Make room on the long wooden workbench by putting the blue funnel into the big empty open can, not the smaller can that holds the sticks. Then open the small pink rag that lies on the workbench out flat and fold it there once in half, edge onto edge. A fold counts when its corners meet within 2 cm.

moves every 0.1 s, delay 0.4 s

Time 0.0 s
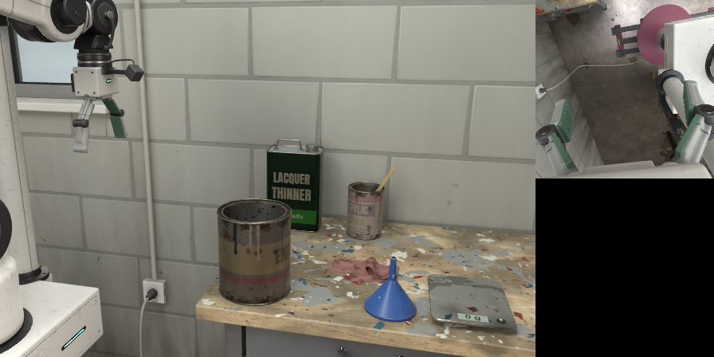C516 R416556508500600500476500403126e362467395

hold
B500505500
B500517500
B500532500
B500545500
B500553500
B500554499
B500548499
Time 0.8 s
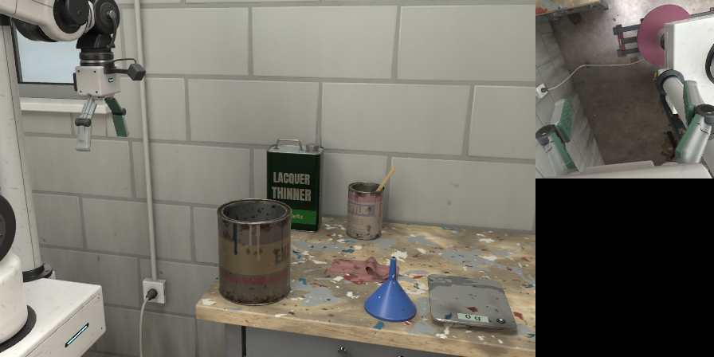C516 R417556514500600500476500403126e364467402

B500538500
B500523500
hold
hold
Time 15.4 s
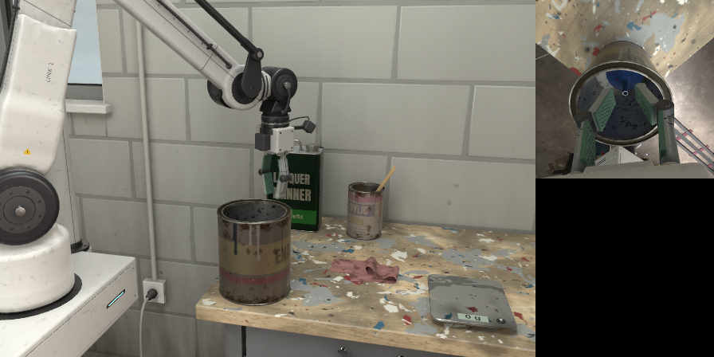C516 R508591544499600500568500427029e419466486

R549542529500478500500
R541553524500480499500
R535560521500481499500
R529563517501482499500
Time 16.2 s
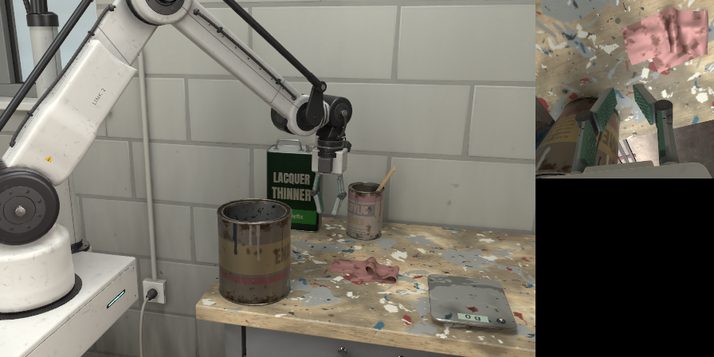C516 R539614563500600500594500466025e451487506

hold
hold
hold
hold
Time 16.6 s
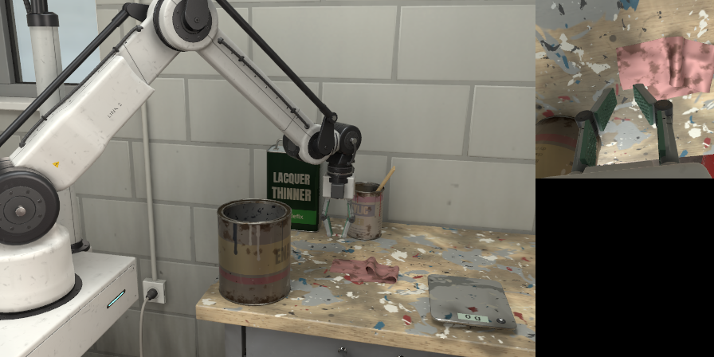C516 R545628567499600500598500478025e459497512

R500510500
R499522500500501500500
R499533500500502500500
R500539500
R500536500500502500500
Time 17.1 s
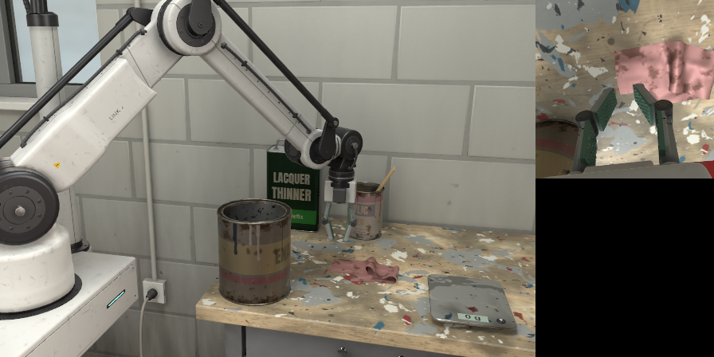C516 R545630567500600500598500479025e460498512

R500531500
R500524500
R499520500
R499514500
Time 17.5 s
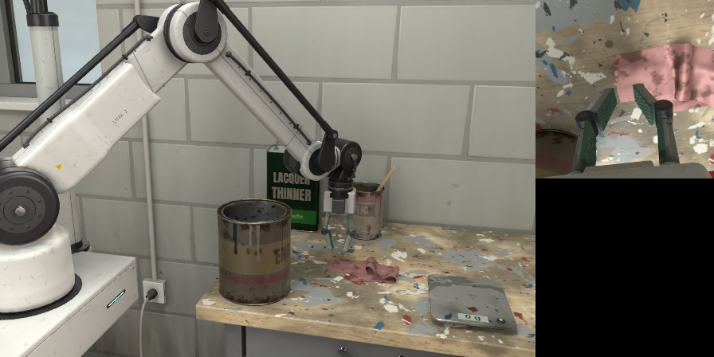C516 R545640567500600500597500478025e464504515

hold
R500504500500500500497
R500504500500500500496
hold
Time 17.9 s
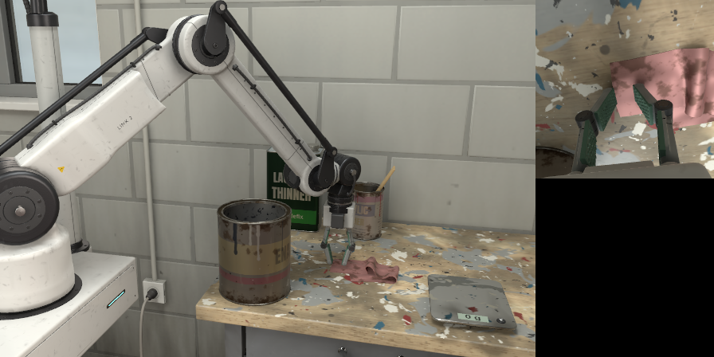C516 R545648567500600500597500477025e466508516

hold
hold
hold
R500502500500500500497
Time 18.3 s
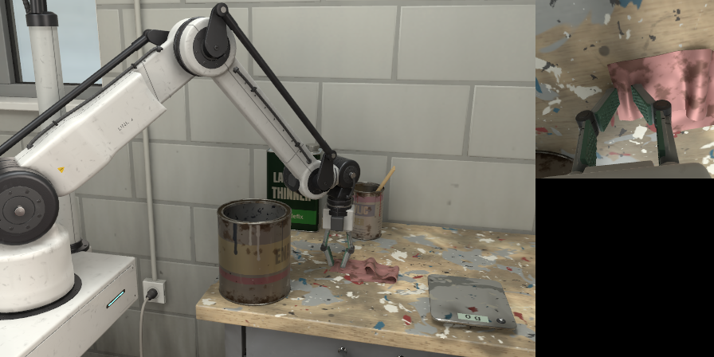C516 R545648567500600500597500477020e466508516

R500502500500500500490
R500502500500500500495
R500502500500500500497
hold
hold
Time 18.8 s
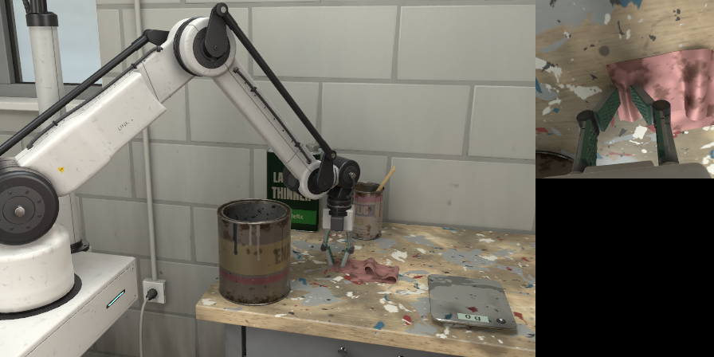C516 R545648567500600500597500477012e466508516

R500502500500500501497
R500502500500500501495
hold
R500502500
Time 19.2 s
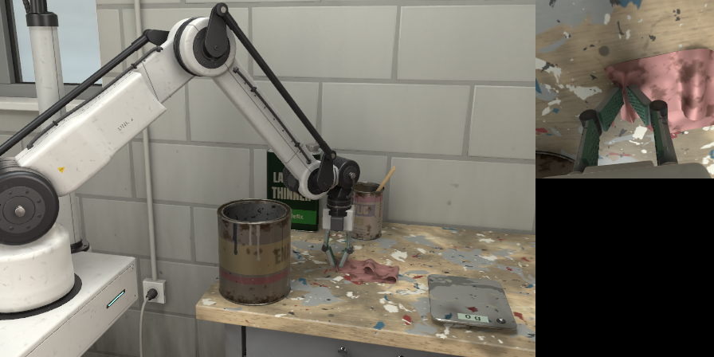C516 R545648567501600500597499477009e466508517

R500501500500500500500
hold
hold
hold
R500492502500504500500
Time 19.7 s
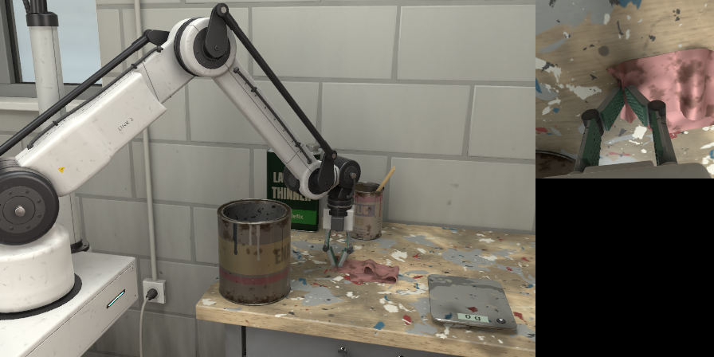C516 R545648567500600500597500477004e466509516

R500480505500508500500
R501464508500514500500
R502452510500519500500
R502444512500522500500
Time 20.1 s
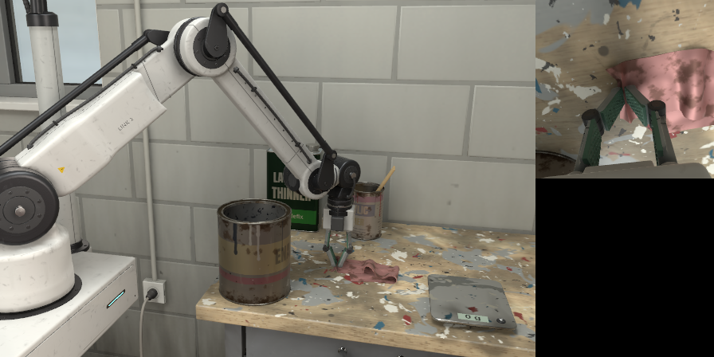C516 R545648567500600500597500477003e466508516

R502441513500524500500
R502439513500524500500
R502438513500524500500
R503438513501524500500
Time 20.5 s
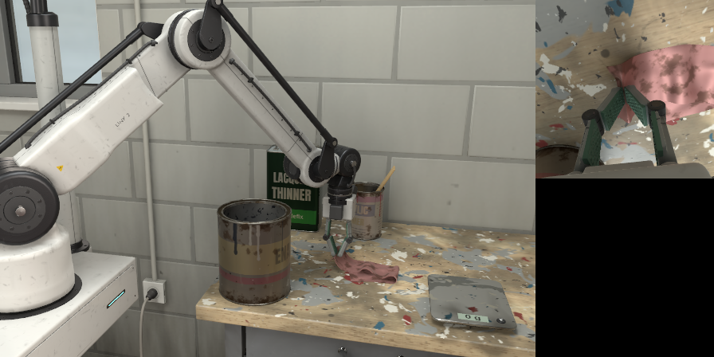C516 R545637569500600500592500462003e462502515

R502438513501524500500
R502438513501525500500
R502439513500525500500
R502438513500525499500
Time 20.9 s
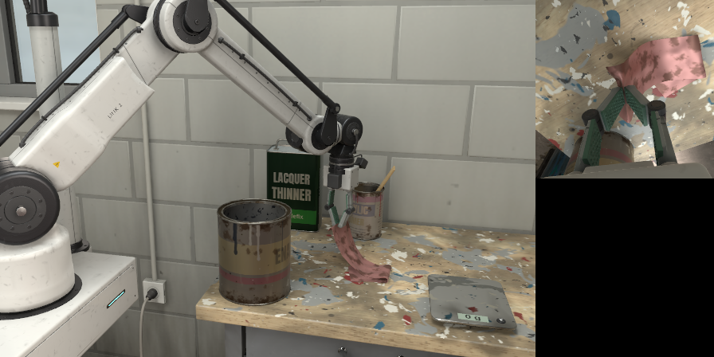C516 R546617573500600500579500439003e455494512

R503439513500524499500
R503440513500523500500
R502444512500522500500
R502453510500519500500
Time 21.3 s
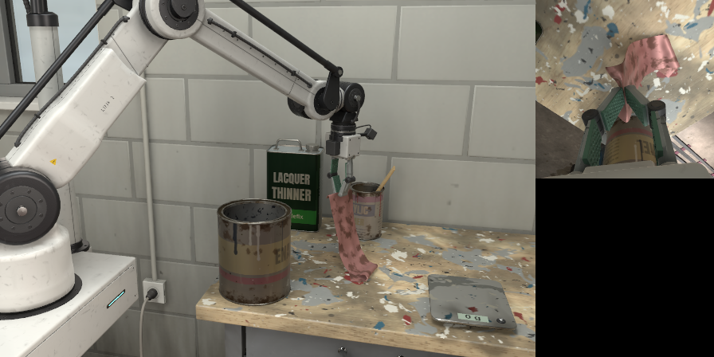C516 R547597578500600500560500420003e450489510

R501465508500514500500
R501479505500509500500
R501490503
hold
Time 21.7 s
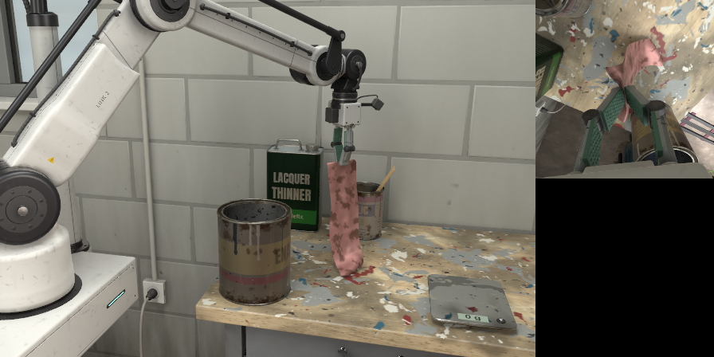C516 R548579582500600500537500407003e447486509

hold
R500500500
hold
hold
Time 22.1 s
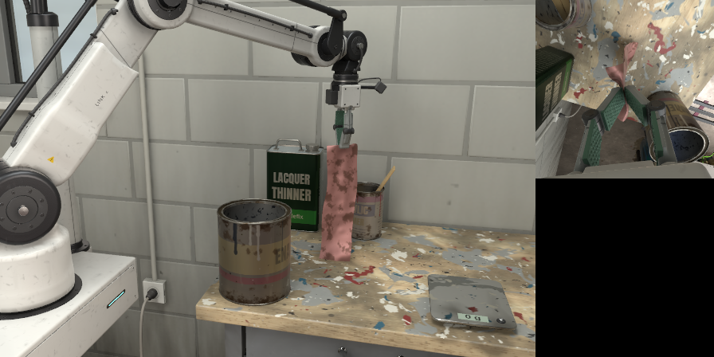C516 R548571583500600500528500404003e447486509

R502508491503500500500
R505517481505500501500
R509528467509500502500
R512536457511500503500
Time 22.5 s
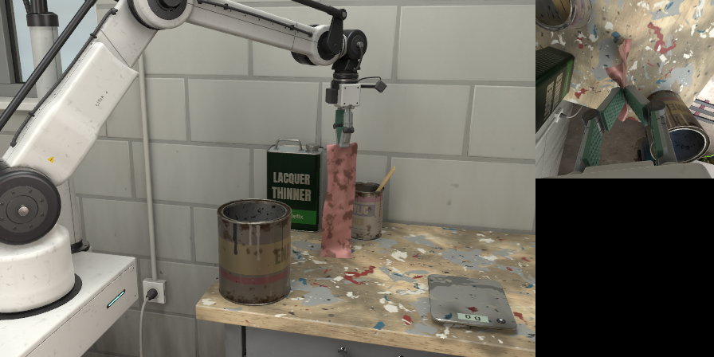C516 R548571583500600500527500404003e447486509

R514543450513500503500
R515545446513500504500
R515547445514500504500
R515547445514500504500
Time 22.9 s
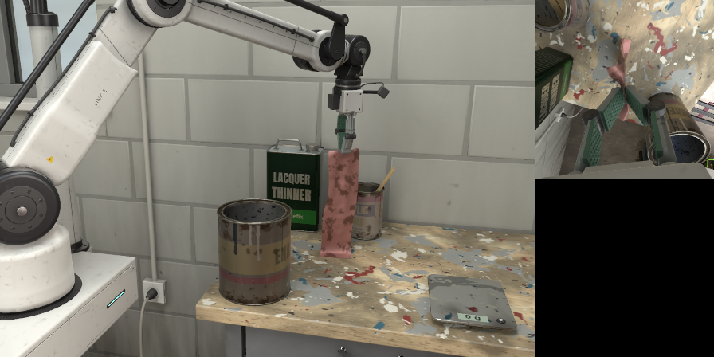C516 R550577577498600506528506404003e448484504

R514548445514500504500
R514548446514500504500
R513548448513500504500
R513547450513500504500
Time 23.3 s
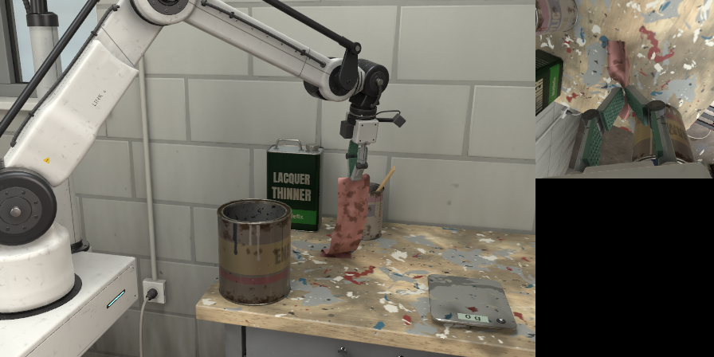C516 R555592560494598521527521406003e453485496

R513547453512500503500
R512547454512500503500
R512548455512500503500
R512548456512500504500
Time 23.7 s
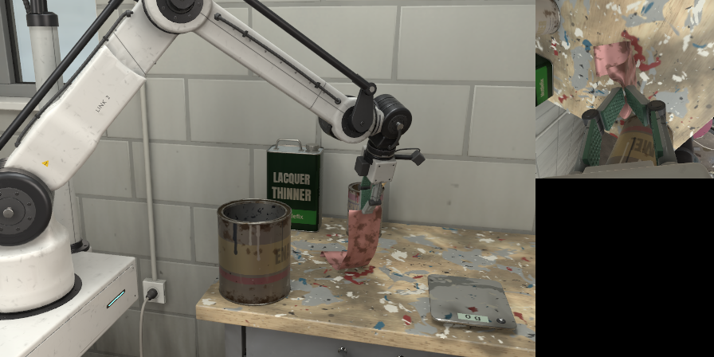C516 R559607543490593535526537411003e463490488

R512549456512500504500
R512548457512500504500
R511544459511500503500
R509538463509500503500
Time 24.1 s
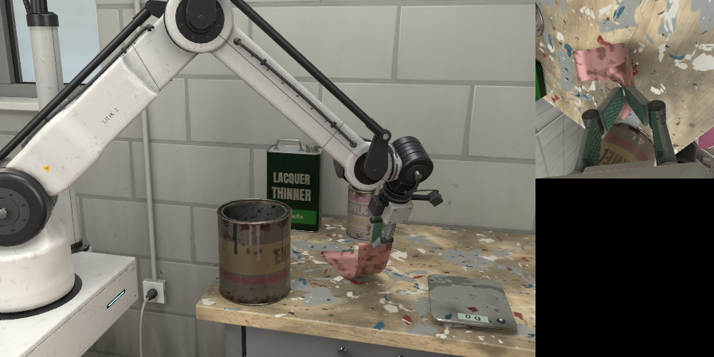C516 R563622529487587548524550417003e474500480

R508529468506500502500
R507521474
R505513483
R502507491
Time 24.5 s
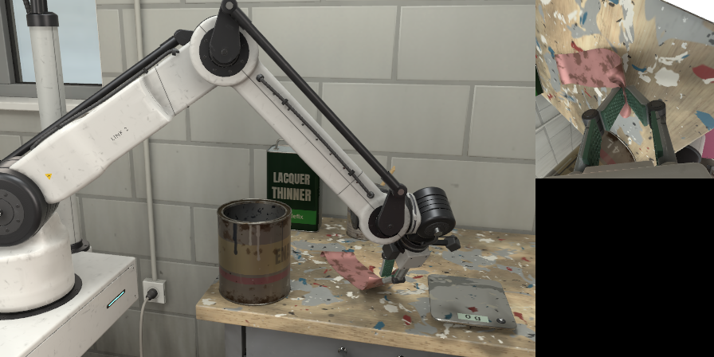C516 R567637516483579559522561424003e484513472

hold
hold
hold
hold
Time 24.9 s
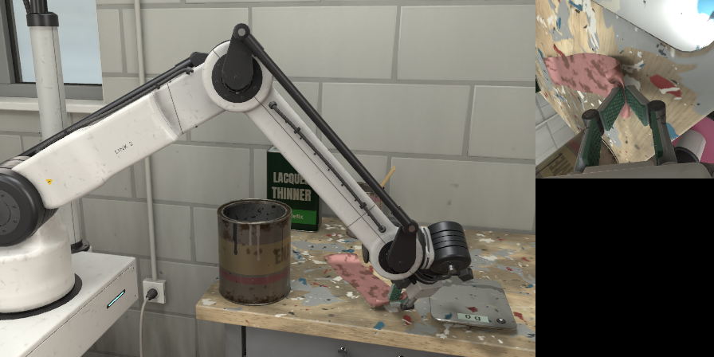C516 R570644508482576562521564426003e487519468

hold
hold
R500500500500500500518
hold
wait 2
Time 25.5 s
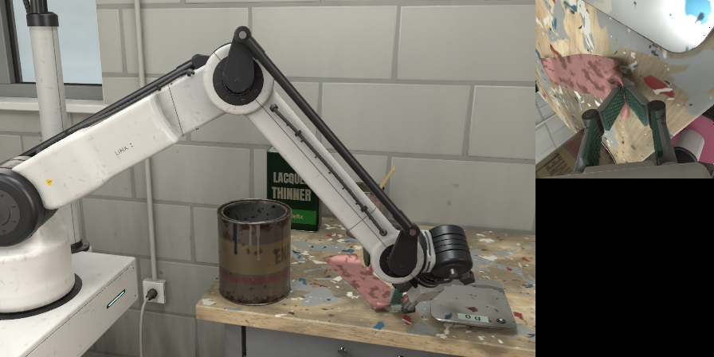C516 R570644507482577562521564426003e487519468

R501496496499500499500
R503490489496500498500
R504483484491500497500
R504479484486500496500
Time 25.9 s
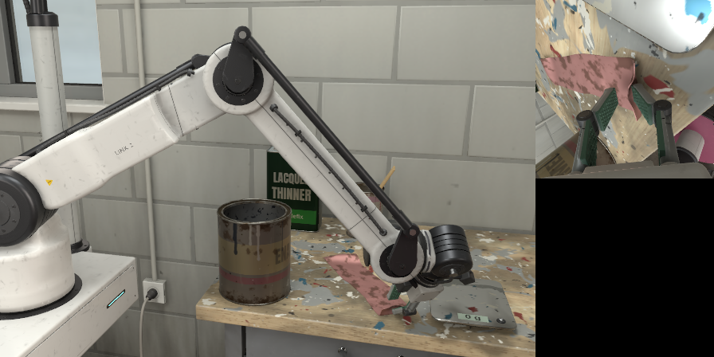C516 R570644507482577562521564426022e487519468

R503480489482500495500
R501484494480500495500
R501488498479500494500
R500490501478500494500
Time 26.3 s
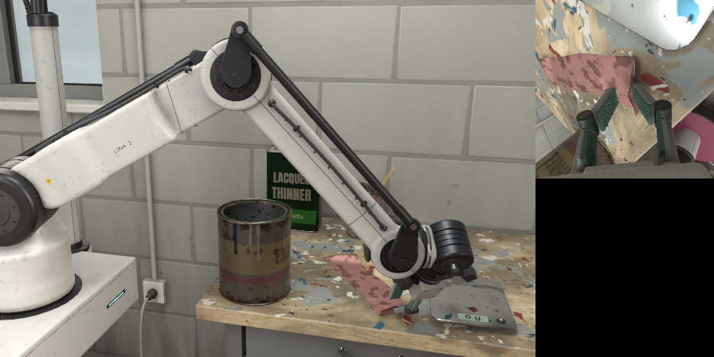C516 R571641504484580557522560423021e485514468

R499491503478500494500
R499491505478500494500
R499491505479500494503
R499491505479500494500
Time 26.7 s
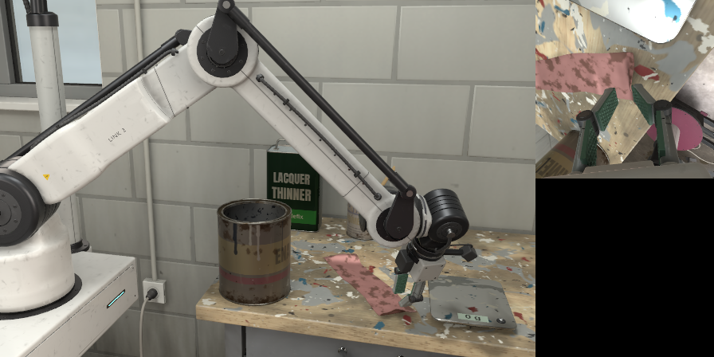C516 R571636502489591539525541412021e479506473

R499492504482500495500
R499493504486500496500
R499495502490500498500
hold
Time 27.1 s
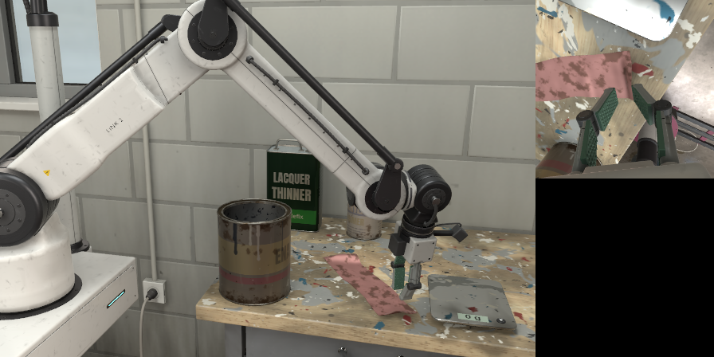C516 R571633503496599517527517405024e474500480

R500499501
hold
hold
R500509499500500500503
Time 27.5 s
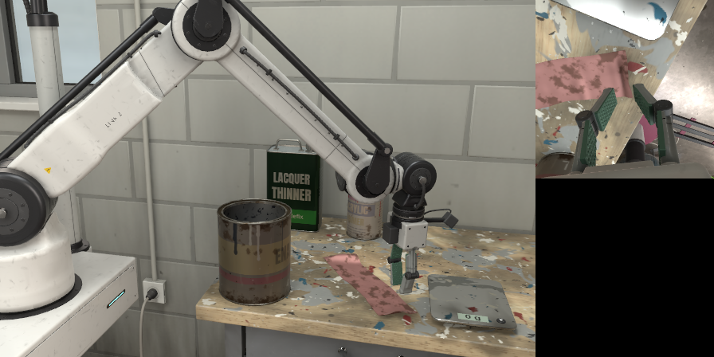C516 R570631504500600501527501404024e472499484

R500518499500500500508
R500527498500501500500
R500530498
R500529498
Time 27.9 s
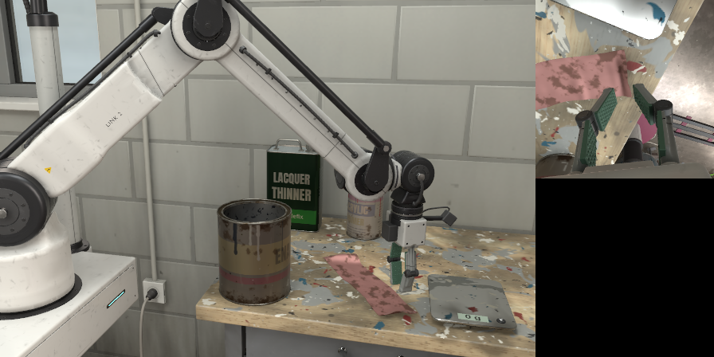C516 R570631504500600500527500404025e472499484

R500526499
R500523500
R500519500
R500513500
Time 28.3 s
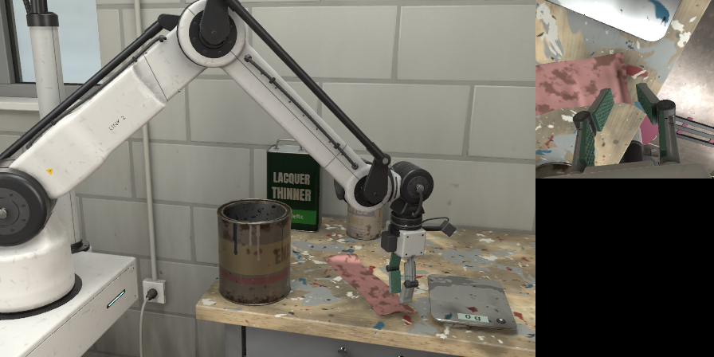C516 R570639504500600500527500404033e476504484

hold
hold
R500501500500500500468
hold
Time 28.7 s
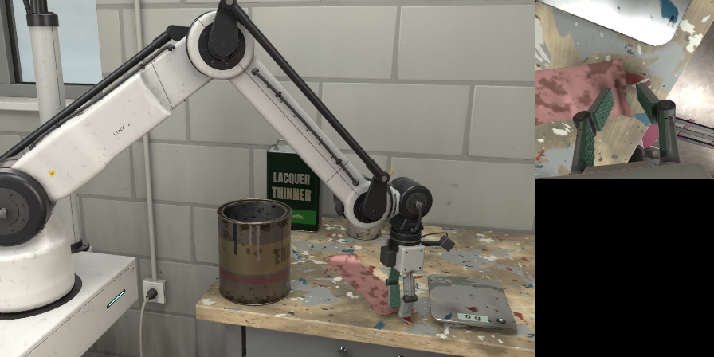C516 R570646504500600500527500404033e479508485

hold
hold
hold
hold
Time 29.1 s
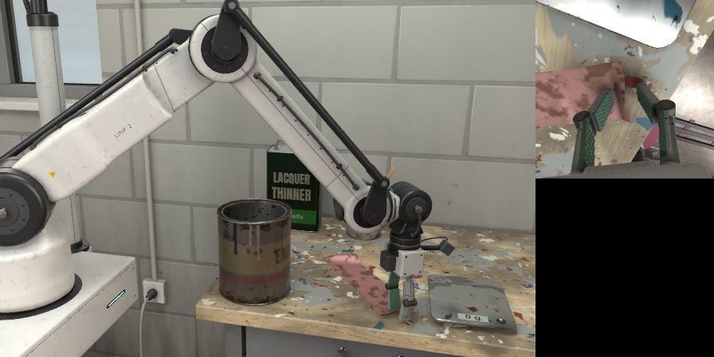C516 R571647504500600500527500404025e479508485

hold
hold
R502499493
R504498486
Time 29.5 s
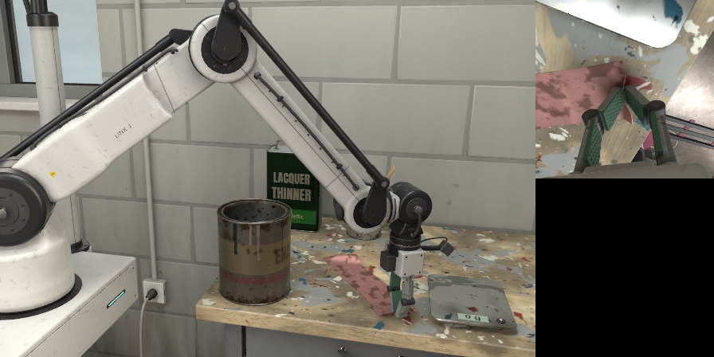C516 R571647504500600500527500404003e479508485

R505497480
R506496478
R505496479
R505497481
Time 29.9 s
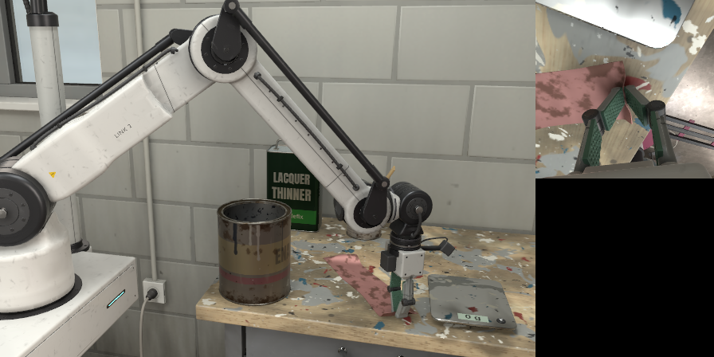C516 R571647502500600500527500404003e479508484

R503498486
hold
hold
hold
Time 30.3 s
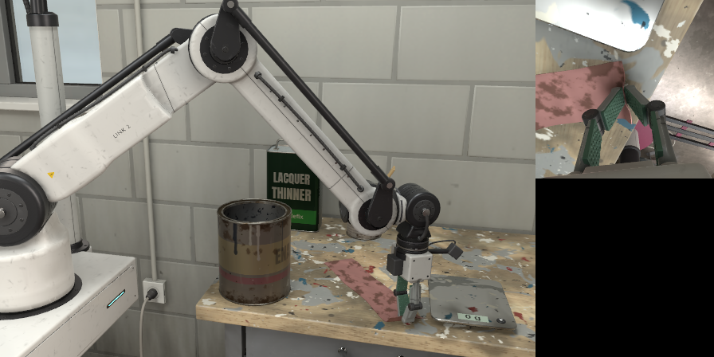C516 R573646495500600500527500404003e479508481

hold
R499489505
R497477511
R493462522
R490453531
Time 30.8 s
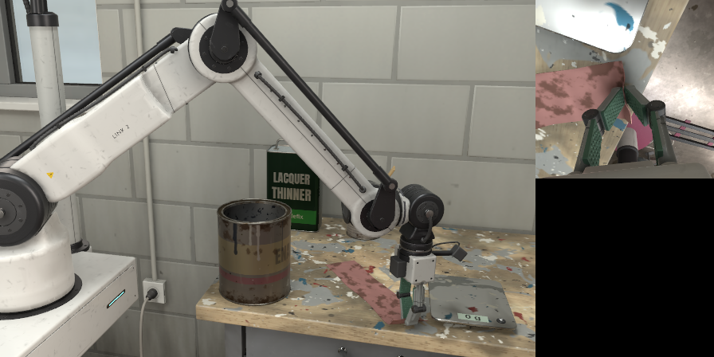C516 R573646493500600500527500404003e480508480

R486453544498499499500
R483460553496498498500
R480471562494497498500
R478479566493497497500
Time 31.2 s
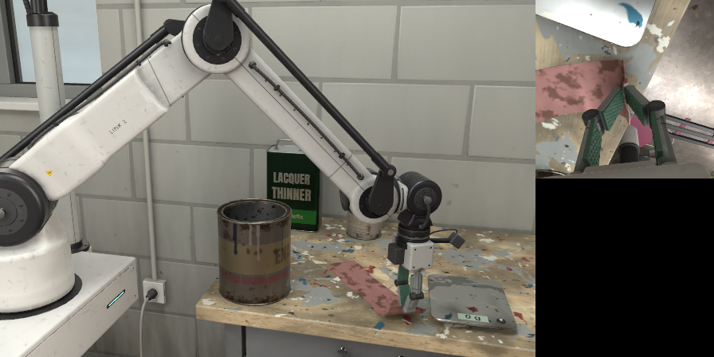C516 R572636499500600500527500404003e475502482

R477485569492497497500
R477489570492497497500
R477496570492497498500
R478505569492497498500
